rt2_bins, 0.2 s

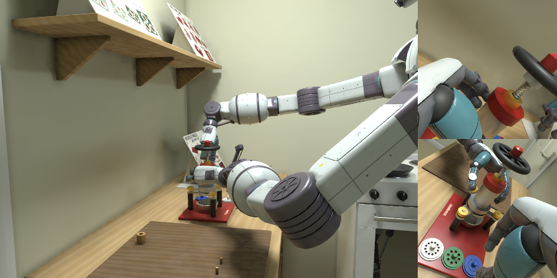R 836 -313 168, 0 0 -100, -5 100 0, 15, tips 22 33 153, 23 83 155, 9 54 93. L 773 -124 152, 32 -88 -35, -94 -35 0, 68, tips 21 -14 153, 33 -102 154, 9 -102 154. Base. Camera 282 1089 457, 37 -92 -12, -93 -37 -1

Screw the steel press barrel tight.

0 128 128 128 128 128 128 223 128 128 128 128 128 128 128 128 128 127 128 128 128 128 156 110 128 128 128 128 128 128 128 128 128 128 128 128
